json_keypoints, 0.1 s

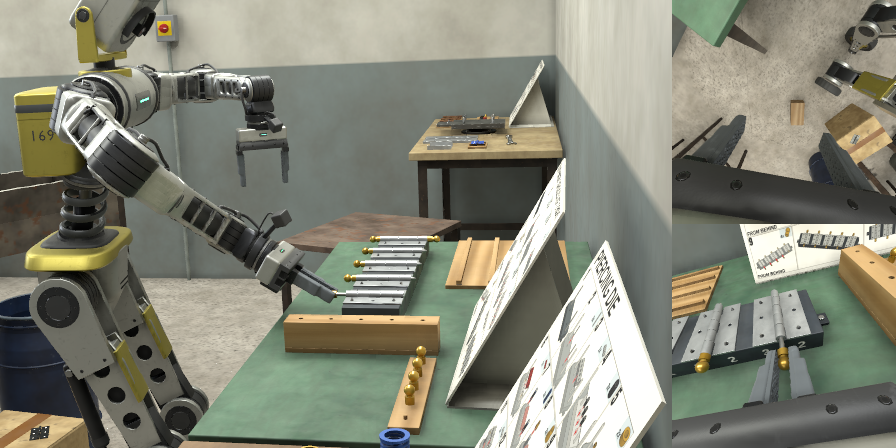R 475 -300 42, 84 -15 -52, -17 -99 0, 13. L 310 271 151, 0 0 -100, -96 -29 0, 88. Base. Camera 559 -1851 511, -4 98 -22, 100 3 -5
{"right": {"points": [374.3, -282.3, 104.1, 478.2, -283.7, 41.8, 472.5, -316.2, 41.9]}, "left": {"points": [310.1, 271.2, 270.5, 258.2, 255.2, 150.7, 361.5, 286.7, 150.3]}, "base": [0.0, 0.0, 0.000]}

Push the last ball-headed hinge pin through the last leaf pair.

{"right": {"points": [379.9, -283.5, 105.0, 482.7, -291.4, 42.8, 479.3, -311.1, 42.9]}, "left": {"points": [310.1, 271.2, 270.5, 253.4, 253.7, 150.7, 366.3, 288.1, 150.4]}, "base": [-0.1, 0.0, 0.000]}
